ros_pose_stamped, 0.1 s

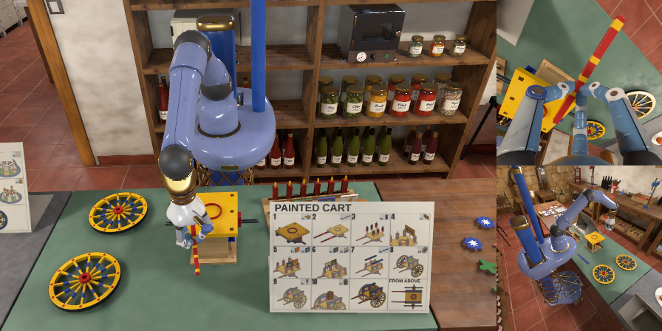R 607 -51 201, -2 2 -100, 13 -99 -3, 4, tips 0 -16 145, 6 5 143, -4 6 144. Base. Camera 1284 90 937, -80 1 -60, 3 100 -2
pose: {position: {x: 0.6072, y: -0.0515, z: 0.2006}, orientation: {x: -0.998, y: -0.064, z: 0.011, w: 0.013}}
gripper: {position: 0.0045}
thumb: {thumb_x: 0.0000, thumb_y: -0.0158, thumb_z: 0.1451}
index: {index_x: 0.0061, index_y: 0.0054, index_z: 0.1431}
middle: {middle_x: -0.0038, middle_y: 0.0056, middle_z: 0.1437}
base: {forward: 0.0000, left: 0.0000, turn_left: 0.000}

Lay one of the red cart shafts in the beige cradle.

pose: {position: {x: 0.6460, y: -0.0711, z: 0.1803}, orientation: {x: -1.000, y: -0.012, z: 0.007, w: 0.011}}
gripper: {position: 0.0197}
thumb: {thumb_x: 0.0000, thumb_y: 0.0096, thumb_z: 0.1302}
index: {index_x: -0.0177, index_y: -0.0105, index_z: 0.1222}
middle: {middle_x: 0.0207, middle_y: -0.0124, middle_z: 0.1199}
